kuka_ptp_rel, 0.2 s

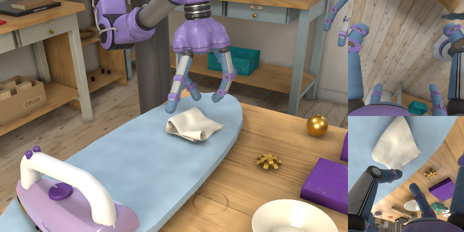R joints 33 10 90 70 -151 46, 664 -337 160, 17 -3 -98, 95 27 16, 31, tips 0 -25 179, 145 0 159, 0 25 178, -146 0 157. L joints 54 0 61 116 153 -154, 736 258 194, 0 0 -100, 0 -100 0, 195, tips 0 110 179, 110 0 179, 0 -110 179, -110 0 179. Camera 1244 -911 551, -68 55 -48, 65 76 -4

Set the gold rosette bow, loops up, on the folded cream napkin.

R: PTP_REL {A1 -0.02, A2 0.29, A3 0.55, A4 0.79, A5 -0.14, A6 -0.81}
R: GRIP(30.7)
L: PTP_REL {A1 0.02, A2 0.00, A3 -0.05, A4 0.05, A5 -0.06, A6 0.05}
